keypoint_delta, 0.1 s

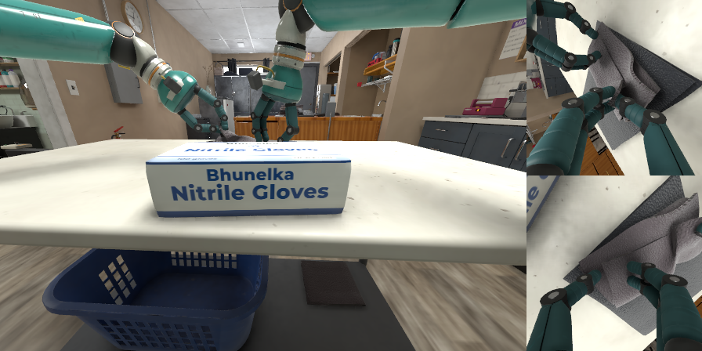R 17 63 410, -19 96 18, -67 -26 69, 36, tips 0 -27 146, 12 26 146, -12 26 146. L -106 36 453, 72 67 19, -64 74 -19, 0, tips 0 5 146, 12 -6 147, -12 -4 148. Head 3 20. Camera 962, 0 34 94, 100 0 0

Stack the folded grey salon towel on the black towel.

R497501503506499493505503494i500499500m500499500 L500500500t500485493i500510495m500513494
